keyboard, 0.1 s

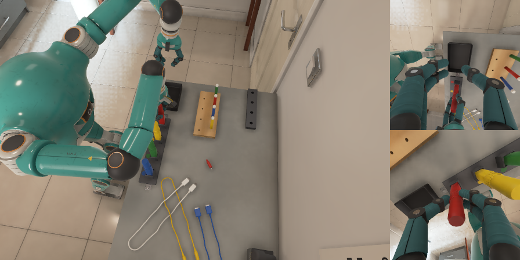R -122 831 519, 0 100 0, -57 0 -82, 17, tips 0 -17 145, 12 15 146, -12 18 147. L -97 753 705, -12 99 2, 98 12 -15, 24, tips 0 21 146, 12 -20 146, -12 -20 146. Base. Camera 948, 1 89 47, 100 -2 0

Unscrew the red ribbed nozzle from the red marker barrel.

R> e6 z2 thumb 0 -2 1 index 0 2 0 middle 0 3 0
